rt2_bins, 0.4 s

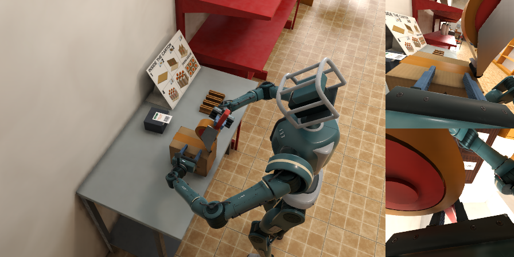R 392 60 1236, -14 87 47, -94 2 -33, 22. L 502 102 1040, -3 -99 -15, -100 4 0, 66. Base. Camera 102 1007 2432, 25 -57 -78, -92 -39 -1

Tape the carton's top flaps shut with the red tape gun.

0 109 128 123 127 110 129 255 128 128 128 128 128 128 101 128 128 128
